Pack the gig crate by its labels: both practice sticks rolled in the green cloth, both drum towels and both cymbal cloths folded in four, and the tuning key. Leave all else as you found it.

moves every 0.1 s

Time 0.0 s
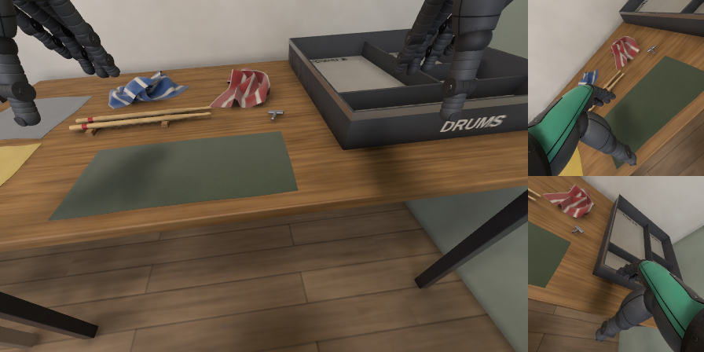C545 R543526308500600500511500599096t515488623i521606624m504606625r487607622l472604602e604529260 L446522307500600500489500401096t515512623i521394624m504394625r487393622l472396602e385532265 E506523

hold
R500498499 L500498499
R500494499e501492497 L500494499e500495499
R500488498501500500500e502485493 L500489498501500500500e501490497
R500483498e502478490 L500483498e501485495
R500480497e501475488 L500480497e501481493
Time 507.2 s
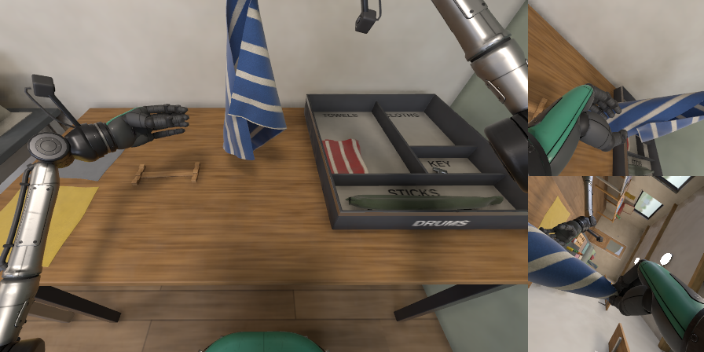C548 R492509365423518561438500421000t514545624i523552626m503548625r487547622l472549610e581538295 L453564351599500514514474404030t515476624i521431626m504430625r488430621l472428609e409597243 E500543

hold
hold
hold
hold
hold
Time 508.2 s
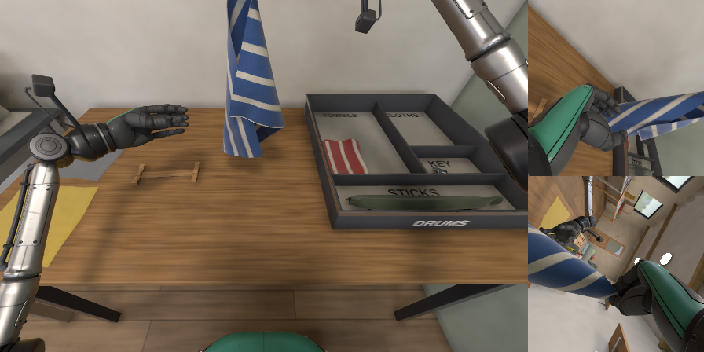C548 R492509365423518561438500421000t514545624i523552626m503548625r487547622l472549610e581538295 L453564351599500514514474404030t515476624i521431626m504430625r488430621l472428609e409597244 E500543

hold
hold
hold
hold
hold
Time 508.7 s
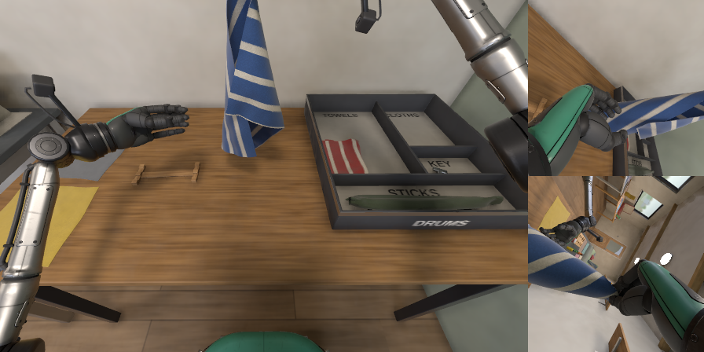C548 R492509365423518561438500421000t514545624i523552626m503548625r487547622l472549610e581538295 L453564351599500514514474404030t515476624i521431626m504430625r488430621l472428609e409597243 E500543

hold
hold
hold
hold
hold
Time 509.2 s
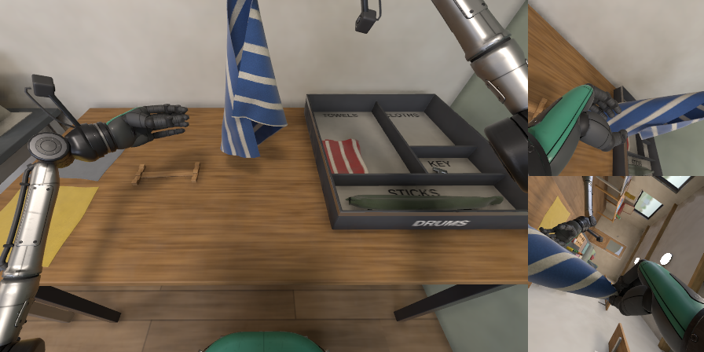C548 R492509365423518561438500421000t514545624i523552626m503548625r487547622l472549610e581538295 L453564351599500514514474404030t515476624i521431626m504430625r488430621l472428609e409597243 E500543

hold
hold
hold
hold
hold
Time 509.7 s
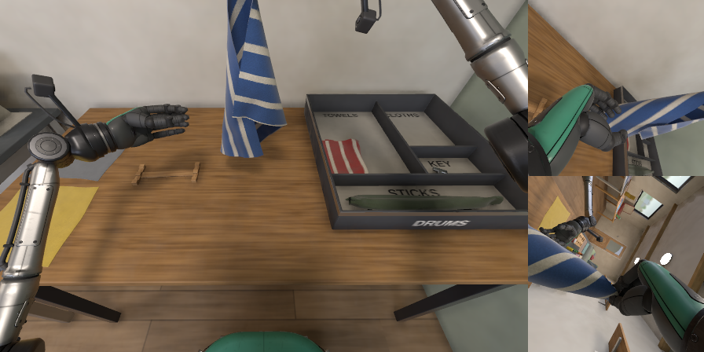C548 R492509365423518561438500421000t514545624i523552626m503548625r487547622l472549610e581538295 L453564351599500514514474404030t515476624i521431626m504430625r488430621l472428609e409597243 E500543

hold
hold
hold
hold
hold
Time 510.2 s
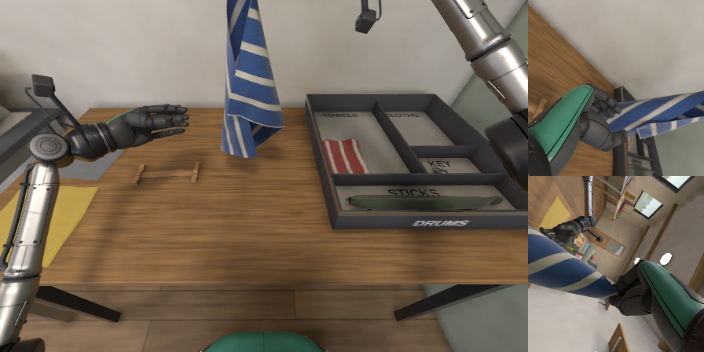C548 R492509365423518561438500421000t514545624i523552626m503548625r487547622l472549610e581538295 L453564351599500514514474404030t515476624i521431626m504430625r488430621l472428609e409597243 E500543

hold
hold
hold
hold
hold
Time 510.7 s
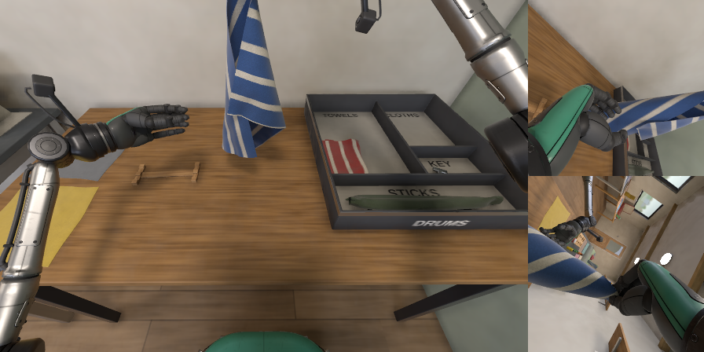C548 R492509365423518561438500421000t514545624i523552626m503548625r487547622l472549610e581538295 L453564351599500514514474404030t515476624i521431626m504430625r488430621l472428609e409597243 E500543

hold
hold
hold
hold
hold
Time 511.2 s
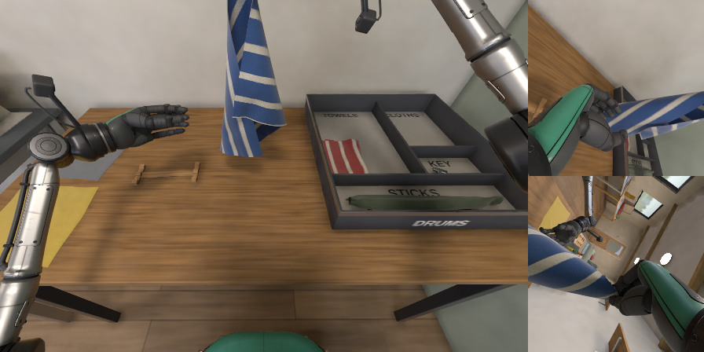C548 R492509365423518561438500421000t514545624i523552626m503548625r487547622l472549610e581538295 L453564351599500514514474404030t515476624i521431626m504430625r488430621l472428609e409597243 E500543

hold
hold
hold
hold
hold
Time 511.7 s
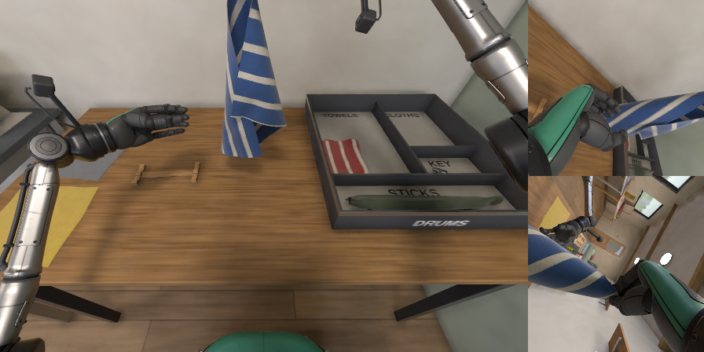C548 R492509365423518561438500421000t514545624i523552626m503548625r487547622l472549610e581538295 L453564351599500514514474404030t515476624i521431626m504430625r488430621l472428609e409597243 E500543

hold
hold
hold
hold
hold
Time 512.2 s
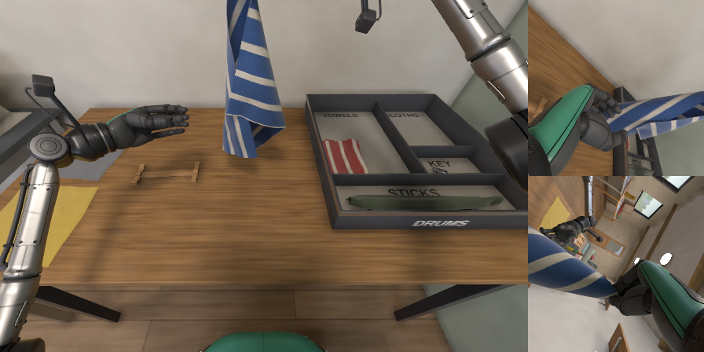C548 R492509365423518561438500421000t514545624i523552626m503548625r487547622l472549610e581538295 L453564351599500514514474404030t515476624i521431626m504430625r488430621l472428609e409597243 E500543

hold
hold
hold
hold
hold
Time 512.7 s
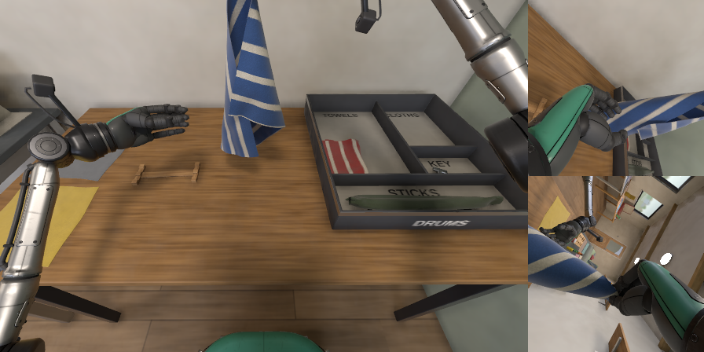C548 R492509365423518561438500421000t514545624i523552626m503548625r487547622l472549610e581538295 L453564351599500514514474404030t515476624i521431626m504430625r488430621l472428609e409597243 E500543

hold
hold
hold
hold
L513498500499499500500
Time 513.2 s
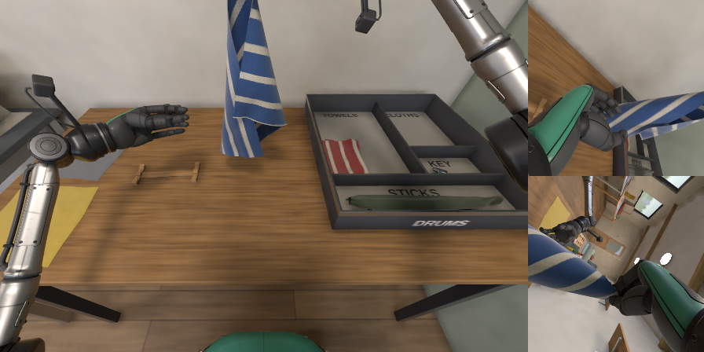C548 R492509365423518561438500421000t514545624i523552626m503548625r487547622l472549610e581538295 L453564351599500514514474404030t515476624i521431626m504430625r488430621l472428609e409597243 E500543

L526497501499498500500
L534497502499498500500
L532498503499498500500
L528499503
L525499504
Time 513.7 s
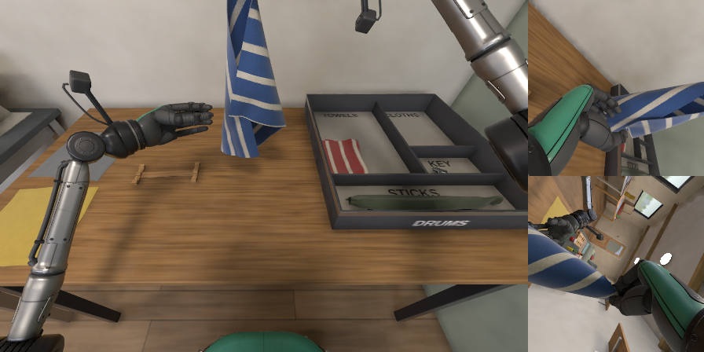C548 R492509365423518561438500421000t514545624i523552626m503548625r487547622l472549610e581538295 L469563352599501517516472405030t515476624i521431626m504430625r488430621l472428609e413598246 E500543

L522500504
L519500504
L517500503
L516499502
L515500502
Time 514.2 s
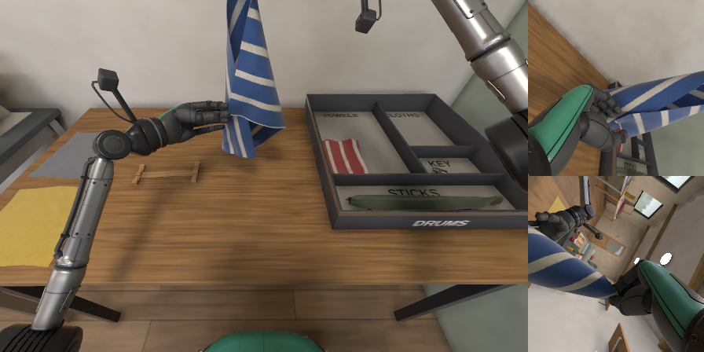C548 R492509365423518561438500421000t514545624i523552626m503548625r487547622l472549610e581538295 L478563354599501517516473405030t515476624i521431626m504430625r488430621l472428609e417599249 E500543

L513500502
L510500502
L508499502
hold
L502500500
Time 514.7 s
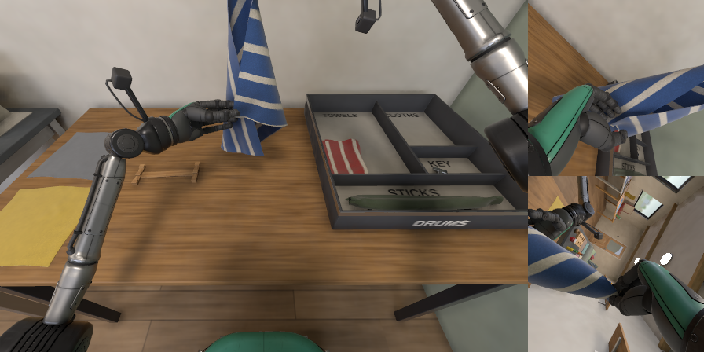C548 R492509365423518561438500421000t514545624i523552626m503548625r487547622l472549610e581538295 L482563355599501517516473405030t515476624i521431626m504430625r488430621l472428609e420599251 E500543

hold
hold
hold
hold
hold
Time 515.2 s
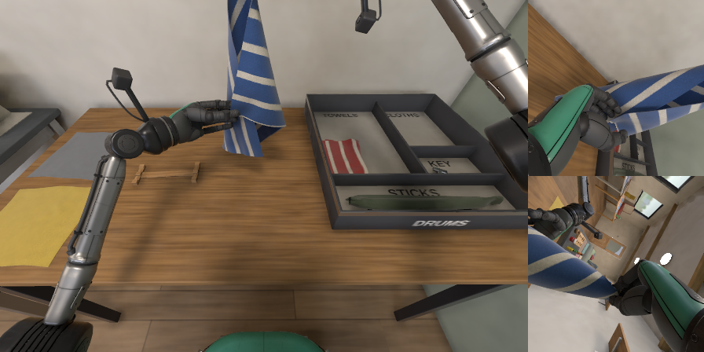C548 R492509365423518561438500421000t514545624i523552626m503548625r487547622l472549610e581538295 L482564355599501517516473405030t515476624i521431626m504430625r488430621l472428609e420599251 E500543

hold
hold
hold
hold
hold
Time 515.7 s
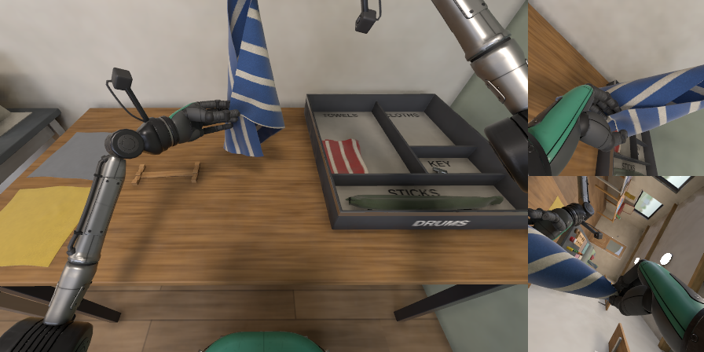C548 R492509365423518561438500421000t514545624i523552626m503548625r487547622l472549610e581538295 L482564355599501517516473405030t515476624i521431626m504430625r488430621l472428609e420599251 E500543

hold
hold
hold
hold
hold
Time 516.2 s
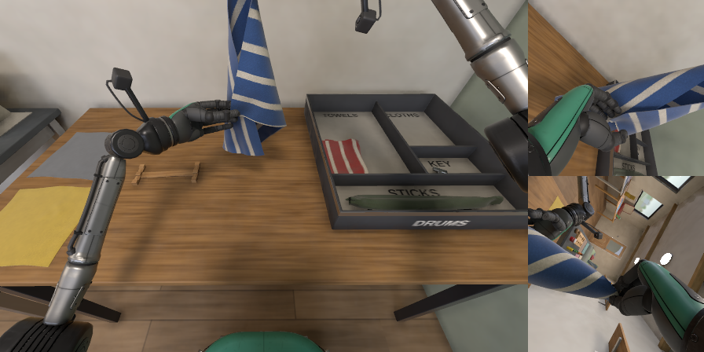C548 R492509365423518561438500421000t514545624i523552626m503548625r487547622l472549610e581538295 L482564355599501517516473405030t515476624i521431626m504430625r488430621l472428609e420599251 E500543

hold
hold
hold
hold
hold
hold
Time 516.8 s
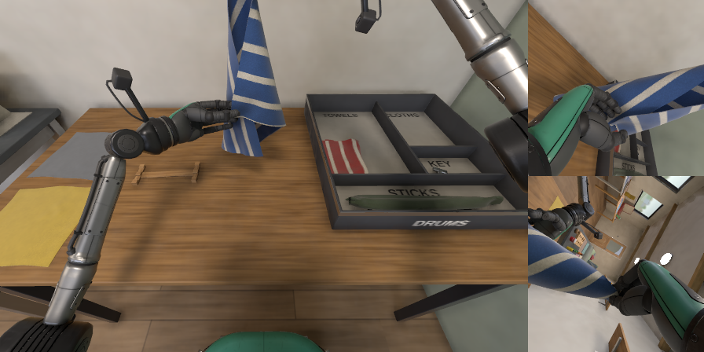C548 R492509365423518561438500421000t514545624i523552626m503548625r487547622l472549610e581538295 L482564355599501517516473405030t515476624i521431626m504430625r488430621l472428609e420599251 E500543

hold
hold
hold
hold
hold
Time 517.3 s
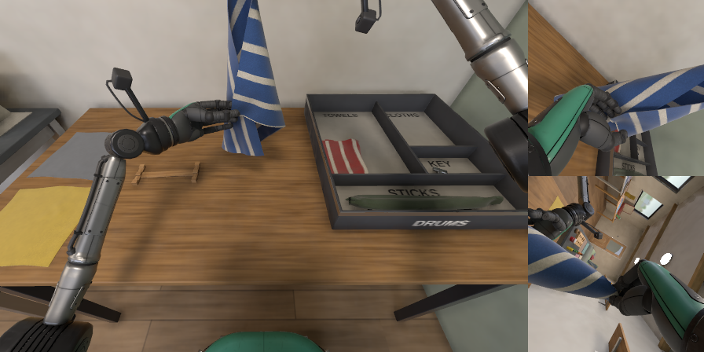C548 R492509365423518561438500421000t514545624i523552626m503548625r487547622l472549610e581538295 L482564355599501517516473405030t515476624i521431626m504430625r488430621l472428609e420599251 E500543

hold
L504499500
L507499501
L507499501
L503500500
hold
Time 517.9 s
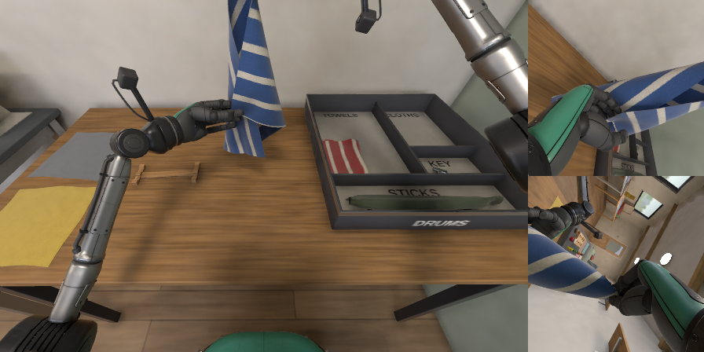C548 R492509365423518561438500421000t514545624i523552626m503548625r487547622l472549610e581538295 L484564355599501517516472405030t515476624i521431626m504430625r488430621l472428609e421599251 E500543

hold
hold
Lt500498500i500504500m500502500r500501500l500502500
Lt500495500i500507500m500505500r500504500l500505500
Lt500495500i500507500m500505500l500505500
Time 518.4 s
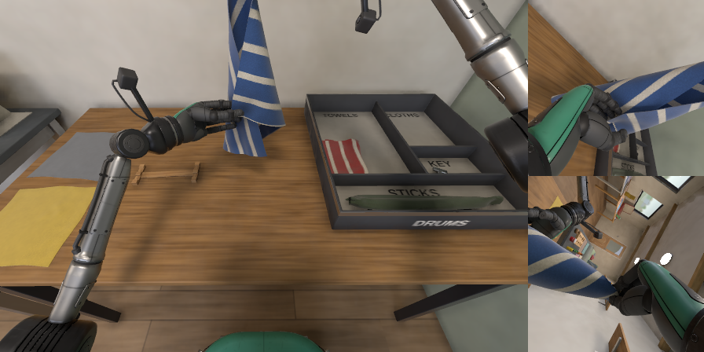C548 R492509365423518561438500421000t514545624i523552626m503548625r487547622l472549610e581538295 L484564355599501517516473405025t515474624i521435626m504433625r488431621l472431609e421599251 E500543

Lt500495500i500507500m500505500r500504500l500505500
Lt500496500i500507500m500505500r500504500l500505500
Lt500496500i500507499m500505500r500504500l500505500
Lt500496500i500508499m500505500r500504500l500505500
Lt500495500i500506500m500505500r500504500l500505500
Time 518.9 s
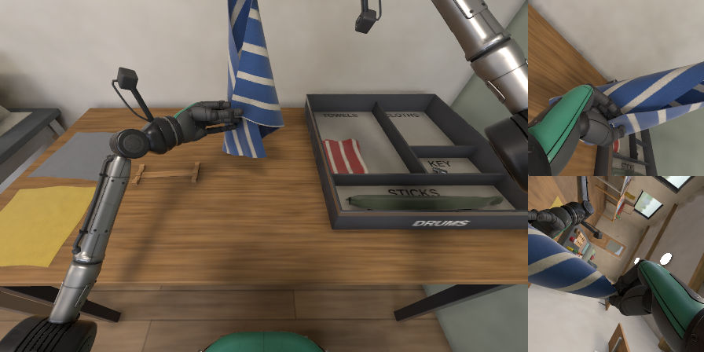C548 R492509365423518561438500421000t514545624i523552626m503548625r487547622l472549610e581538295 L484564355599501517516473405008t515467624i521446625m504441626r488438621l472439609e421599251 E500543

Lt500495500i500505500m500505500r500504500l500505500
Lt500495500i500506499m500506500r500504500l500505500
Lt500495500m500506500r500504500l500505500
Lt500494500m500506500r500504500l500505500
Lt500492500m500506500r500504500l500505500
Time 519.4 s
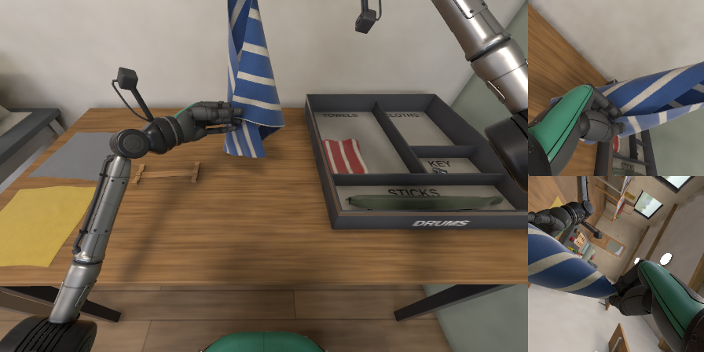C548 R492509365423518561438500421000t514545624i523552626m503548625r487547622l472549610e581538295 L484564355599501517516473405000t515463625i522449626m504450626r488444621l472447609e421599251 E500543

Lt501493498i499503499m500501499r500506500l500504500
Lt502484495i498509497m501504498r500507500
Lt503476490i498514494m501506496
Lt504474489i498516494m501507497
hold
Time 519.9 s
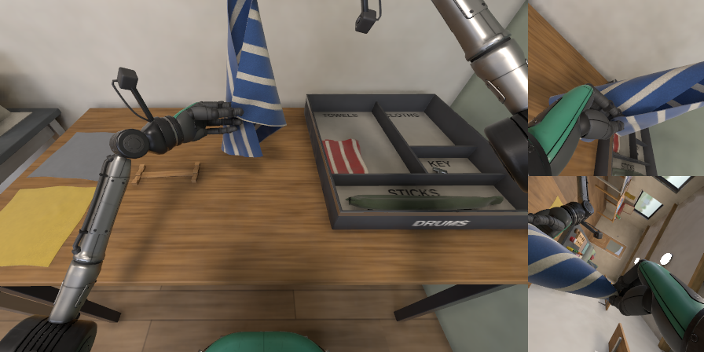C548 R492509365423518561438500421000t514545624i523552626m503548625r487547622l472549610e581538295 L484564355599501517516473405000t514459625i523449626m504452625r488452621l472451609e421599251 E500543

hold
hold
hold
hold
hold
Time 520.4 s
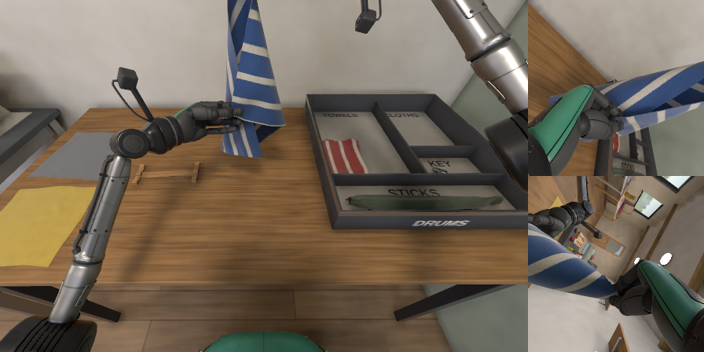C548 R492509365423518561438500421000t514545624i523552626m503548625r487547622l472549610e581538295 L484564355599501517516473405000t514459625i523449626m505452626r488453621l472451609e421599251 E500543

hold
hold
hold
hold
hold
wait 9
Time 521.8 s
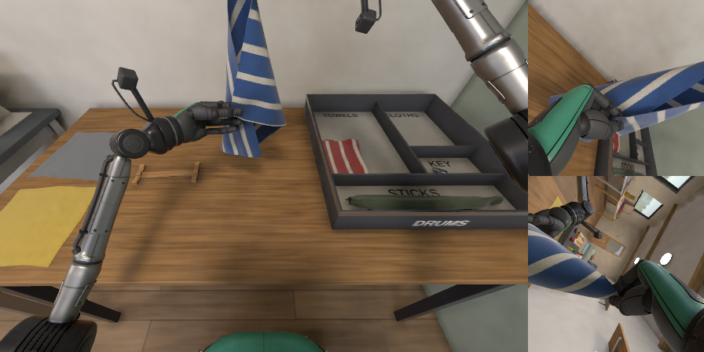C548 R492509365423518561438500421000t514545624i523552626m503548625r487547622l472549610e581538295 L484564355599501517516473405000t514459625i523449626m505452626r488453621l472451609e421599251 E500543

R503500499498505498500 L497498500502499500500
R507500499495510496500 L495497501504498500500
R509499498493512495500 L493496502505498500500
R509498498493512495500e517487492 L494496502505498501500
R508499498492513495500 L494496502505498501500
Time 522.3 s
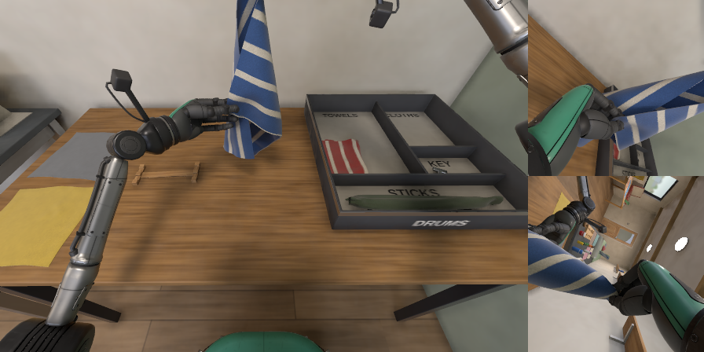C548 R496510365435529570426498433000t514545623i523552626m503548625r487547622l472549610e587536293 L481562356598500520519479404000t514459625i523449626m505452626r488453621l472451609e420600251 E500543

R508499499492513495500 L494496501506498501500
R507500499492513496500 L494496501506498501500
R507499499492513497500 L494496502507498501500
R507500499491513498500 L494496502507498501500
R508501499491513498500 L494496502507497502500
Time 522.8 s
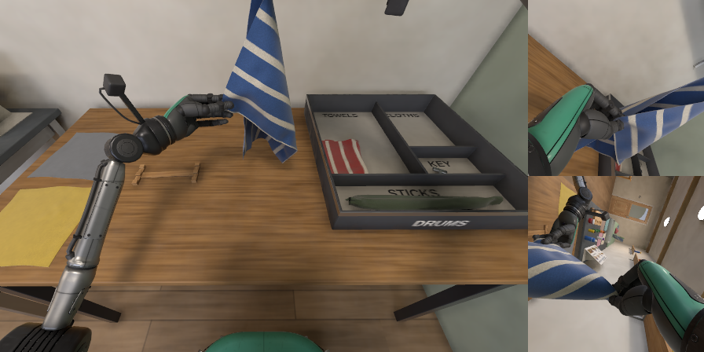C548 R500510365454544577412493452000t514545623i523552626m503548625r487547622l472549610e593529289 L478560357597500523523491403000t514459625i523449626m505452626r488453621l472451609e420600249 E500543

R507501499491513499500 L494496501506497502500
R507500499491512499500 L495496501507497502500
R507501499491512500500 L495496502507498502500
R507501500491513500500e506487494 L496495502507498503500
R506501500491513501500e505486494 L496494502507497503500
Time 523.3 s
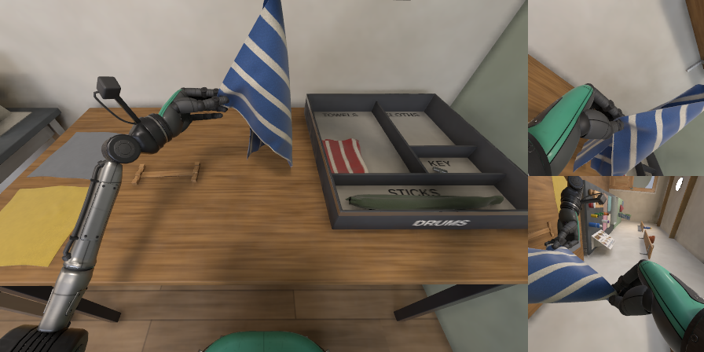C548 R504511365472556578404488474000t514545623i523552626m503548625r487547622l472549610e596523286 L476558358596501527527503404000t514459625i523450626m505452626r488453621l472451609e419599248 E500543

R506501500491513502500 L496495501507496504500
R506499500492513502500 L495493501508496504500
R507501500492513503500 L496495501508496505500
R506502500492512503500 L496494501508496506500
R507502501492512504500 L497494502508495506500
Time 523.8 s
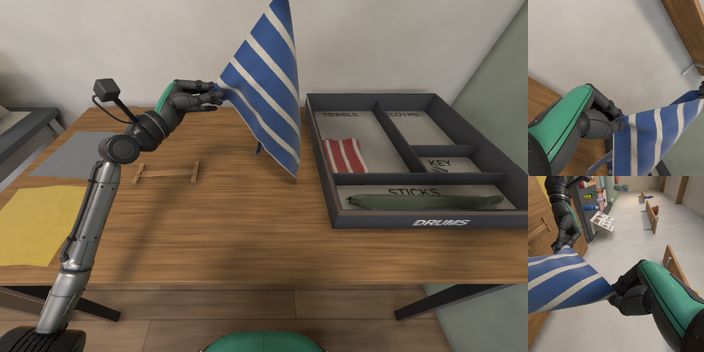C548 R508512365486566573402482498000t514545623i523552626m503548625r487547622l472549610e597518284 L474555359594505534533519407000t514459625i523450626m505452626r488453621l472451609e418600248 E500543

R507503501492512504500 L496494502507495507500
R507503501492513505500 L497493502507495508500
R507503501492513505500 L497492502507495509500
R506503501493513505500 L497492502506494509500
R506503501493512506500 L497492502506494509500
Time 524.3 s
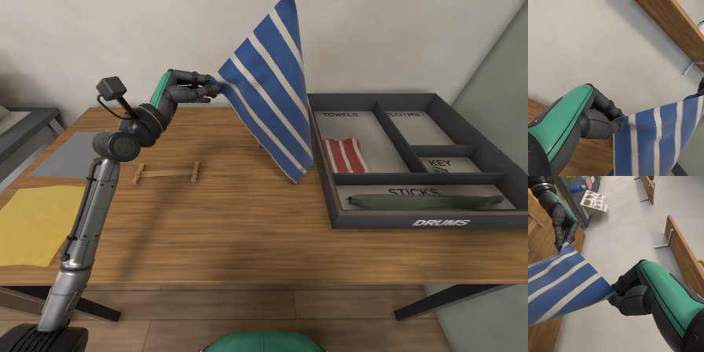C548 R512515365495575566406474522000t515545623i523552626m503548625r487547622l472549610e598516283 L472552360589514544537534414000t514459625i523450626m505452626r488453621l472451609e419599249 E500543

R506504501493512506500 L498492502505495510500
R506503501494513506500e502495497 L499492502504495511500
R505503501494513506500e501493497 L498491502504495512500
R505503501494513506500 L498490501503495512500
R506506501494514506500 L498492501502496512500
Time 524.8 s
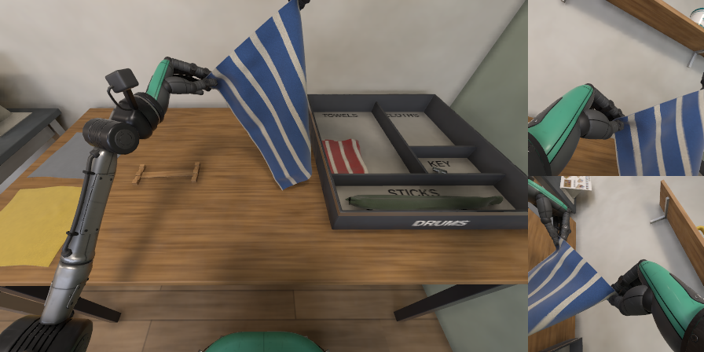C548 R515517366500582558417468545000t515545623i523552626m503547625r487547622l472549610e599515282 L471549362580528553536547420000t514459625i523450626m505452626r488453621l472451609e420599252 E500543

R505504502495514506500 L498490502501496512500
R505504502495514506500 L498491503500497513500
R505503501495513506500 L498490502500497513500
R505503500495514506500 L498489502499498513500
R505504501495514506500 L499489501498498513500
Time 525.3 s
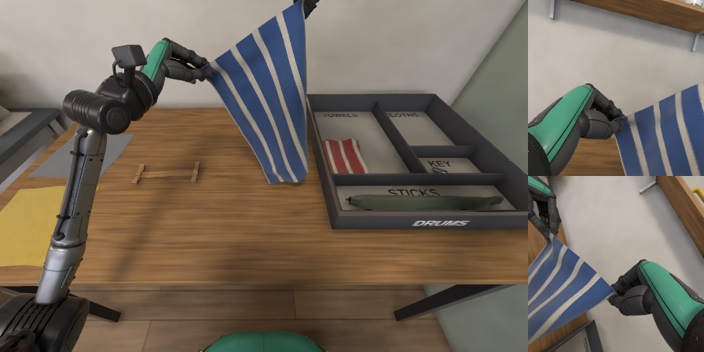C548 R518520366504587550434465567000t515545623i523552626m503547625r487547622l472549610e599514282 L469545363570544556529554421000t514458625i523450626m505452626r488453621l472451609e417595258 E500543

R504504501496514506500 L499488502498498513500
R504504501496513506500 L499488502497498513500
R504504501496513506500 L500487503496498513500
R504504501496513507500 L500487503495498513500
R504505501497514507500e497496501 L500486503494498514500
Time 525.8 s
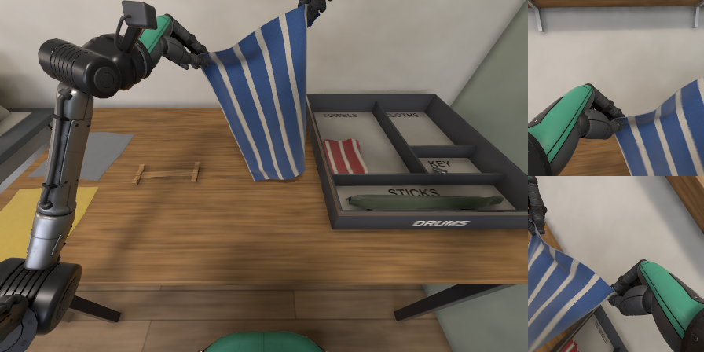C548 R520522366504591542455464582000t515545623i523552626m503547625r487547622l472549610e598513282 L468540365556562555519555418000t514458625i523449626m505452626r488453621l472451609e414587268 E500543

R504505501497514506500 L500485502493498514500
R504505501497513506500 L500485502492498514500
R504505501497513507500 L500485503492498513500
R503505501498513507500 L500485504491498513500
R503504501498513507500 L500484503490498513500
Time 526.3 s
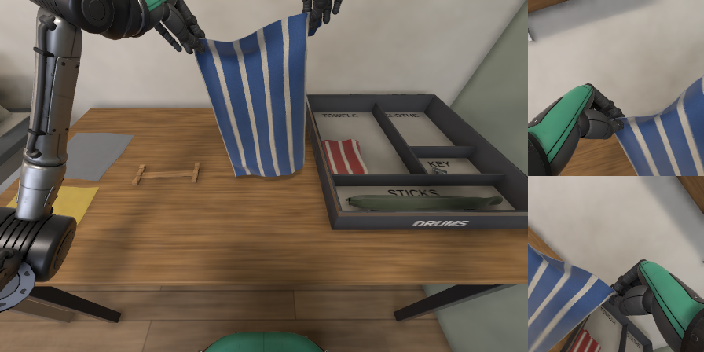C548 R522525367503593537480464591000t515545623i523552626m503547625r487547622l472549610e596513283 L468534366537581546510546412000t514458625i523449626m505452626r488453621l472451609e413573281 E500543

R504505500498513506500 L500484503490497513500
R505505500498513506500 L501484503489497513500
R504505500498512506500 L501485503489497512500
R502503501 L501490501493498508500
R501501500499503502500
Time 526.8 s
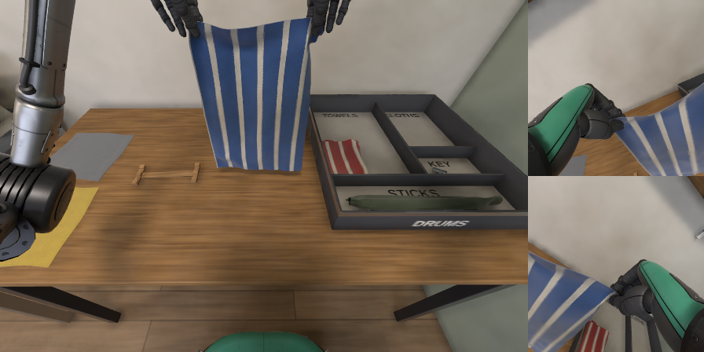C548 R523528367500594534499466594000t515545623i523552626m503547625r487547622l472549610e594513285 L467528367519592534507533406000t514458625i523449626m505452626r488453621l472451609e417557292 E500543

R500500500
hold
hold
L500499500
hold
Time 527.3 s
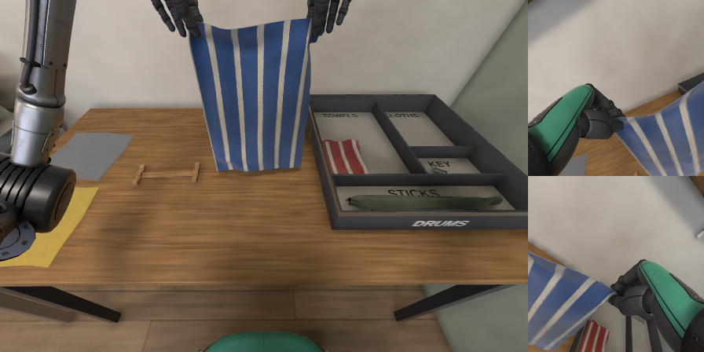C548 R523528367500594534500466594000t515545623i523552626m503547625r487547622l472549610e594513285 L467528367520592534507533406000t514458625i523449626m505452626r488453621l472451609e418557292 E500543

hold
hold
hold
hold
hold
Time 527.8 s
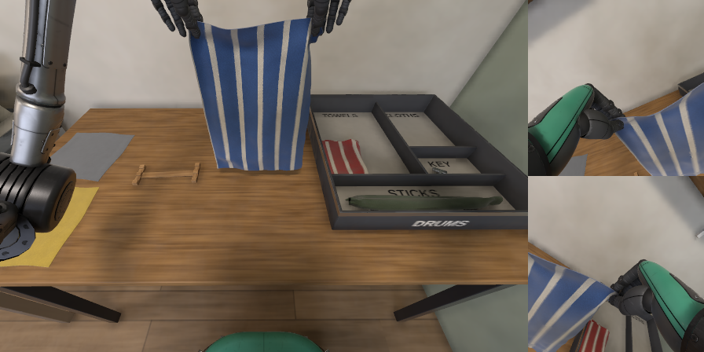C548 R523528367500594534500466594000t515545623i523552626m503547625r487547622l472549610e594513285 L467528367520592534507533406000t514458625i523449626m505452626r488453621l472451609e418557292 E500543

hold
hold
hold
hold
hold
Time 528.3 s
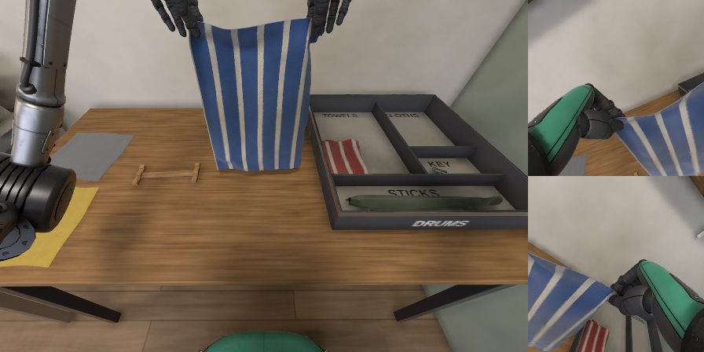C548 R523528367500594534500466594000t515545623i523552626m503547625r487547622l472549610e594513285 L467528367520592534507533406000t514458625i523449626m505452626r488453621l472451609e418557292 E500543

R498505504500500494500 L497504505500500499500
R497509510500500488500e485493507 L494509509500500497500
R496511513500500486500 L493511512500500496500
R497510513501500490500 L494511512500500497500
R498509512501500495500 L497508512500500498500
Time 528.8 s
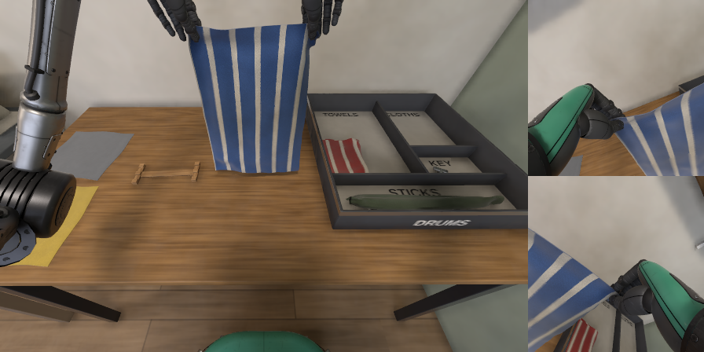C548 R523531372516593534494466594000t515545623i523553626m503547625r487547622l472549610e589511287 L465531371524591534508533406000t514458625i523449626m505452626r488453621l472451609e417559291 E500543

R500509512500500498500 L500508512
R501508512 L501507512
R501507511 L501507512
R500507509 L500507510
R500506506 L500506506
